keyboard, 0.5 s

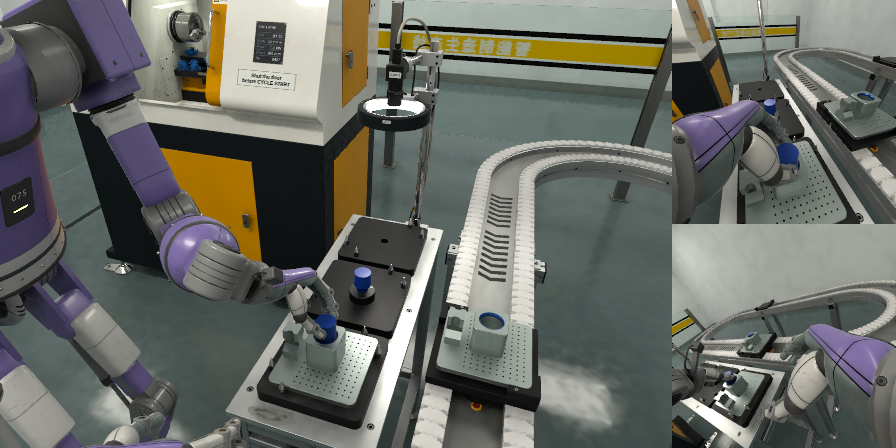R -150 436 304, 15 57 80, 98 0 -19, 70, tips 15 4 124, 24 89 126, 6 89 125, -10 40 66. L -20 545 577, 50 85 -16, -34 2 -94, 27, tips 16 -24 124, 23 -66 125, 6 -66 125, -10 -43 56. Camera 1396, 0 52 85, 100 0 0

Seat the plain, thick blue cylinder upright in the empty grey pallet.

R> x1 L> z50 thumb -2 54 8 index 0 -44 4 middle 0 -42 6 ring -2 -30 61
